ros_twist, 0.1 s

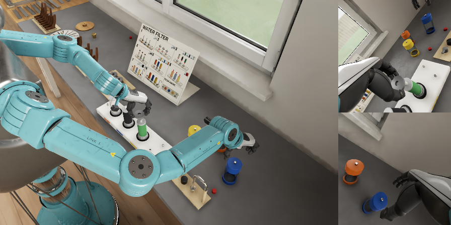R 534 -586 191, 0 0 -100, 91 -42 -1, 78, tips 15 1 124, 23 93 125, 7 93 126. L 413 -177 180, 0 3 -100, -94 34 1, 39, tips 15 -18 124, 24 -72 125, 7 -72 125. Base. Camera 2 -773 948, 48 49 -73, 71 -70 0

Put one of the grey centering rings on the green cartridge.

right_twist: {linear: {x: 0.000, y: 0.000, z: 0.000}, angular: {x: 0.00, y: 0.00, z: 0.00}}
right_gripper: {position: 0.077}
right_thumb: {thumb_x: 0.000, thumb_y: 0.000, thumb_z: 0.000}
right_index: {index_x: 0.000, index_y: 0.000, index_z: 0.000}
right_middle: {middle_x: 0.000, middle_y: 0.000, middle_z: 0.000}
left_twist: {linear: {x: -0.013, y: -0.024, z: -0.027}, angular: {x: 0.00, y: 0.00, z: 0.00}}
left_gripper: {position: 0.023}
left_thumb: {thumb_x: 0.000, thumb_y: 0.000, thumb_z: 0.000}
left_index: {index_x: 0.000, index_y: 0.000, index_z: 0.000}
left_middle: {middle_x: 0.000, middle_y: 0.000, middle_z: 0.000}
cmd_vel: {linear: {x: 0.000, y: 0.000}, angular: {z: 0.00}}
